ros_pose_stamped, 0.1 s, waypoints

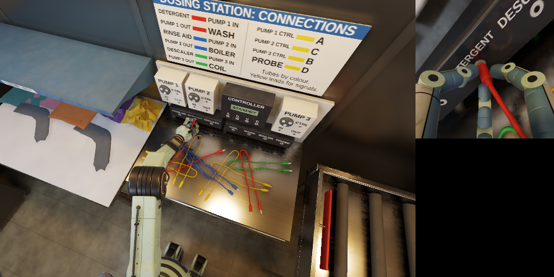R 734 192 967, 94 -5 -33, -33 -26 -91, 19, tips 0 -18 146, 14 8 146, -15 9 146. Base. Camera 199 -141 1909, 44 20 -88, 38 -93 -2
pose: {position: {x: 0.7337, y: 0.1922, z: 0.9673}, orientation: {x: -0.639, y: 0.506, z: -0.471, w: 0.336}}
gripper: {position: 0.0185}
thumb: {thumb_x: 0.0000, thumb_y: -0.0175, thumb_z: 0.1462}
index: {index_x: 0.0142, index_y: 0.0080, index_z: 0.1464}
middle: {middle_x: -0.0154, middle_y: 0.0091, middle_z: 0.1463}
base: {forward: 0.0000, left: 0.0000, turn_left: 0.000}

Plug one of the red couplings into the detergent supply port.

pose: {position: {x: 0.7337, y: 0.1923, z: 0.9673}, orientation: {x: -0.640, y: 0.507, z: -0.470, w: 0.334}}
gripper: {position: 0.0114}
thumb: {thumb_x: 0.0000, thumb_y: -0.0116, thumb_z: 0.1466}
index: {index_x: 0.0149, index_y: 0.0079, index_z: 0.1466}
middle: {middle_x: -0.0103, middle_y: 0.0057, middle_z: 0.1467}
base: {forward: 0.0001, left: -0.0001, turn_left: 0.000}
